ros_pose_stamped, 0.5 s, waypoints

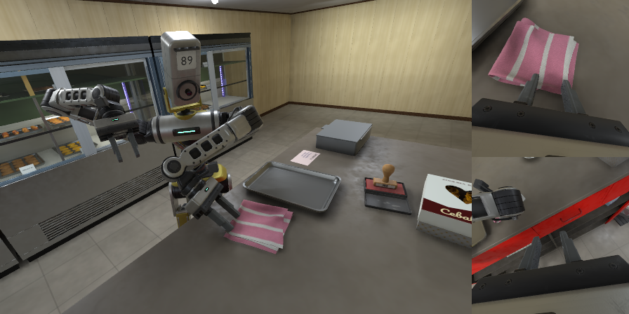R 435 -119 190, 62 33 -71, 47 -88 0, 36. L 571 158 25, 31 68 -67, 91 -42 0, 42. Camera 1039 165 445, -90 4 -44, 8 99 -8
right_pose: {position: {x: 0.4354, y: -0.1189, z: 0.1902}, orientation: {x: -0.898, y: -0.222, z: -0.369, w: 0.094}}
right_gripper: {position: 0.0358}
left_pose: {position: {x: 0.5706, y: 0.1577, z: 0.0253}, orientation: {x: -0.769, y: -0.494, z: -0.342, w: 0.220}}
left_gripper: {position: 0.0419}

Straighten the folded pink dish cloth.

right_pose: {position: {x: 0.4355, y: -0.1190, z: 0.1902}, orientation: {x: -0.898, y: -0.223, z: -0.369, w: 0.094}}
left_pose: {position: {x: 0.5780, y: 0.1525, z: 0.0250}, orientation: {x: -0.769, y: -0.493, z: -0.342, w: 0.220}}
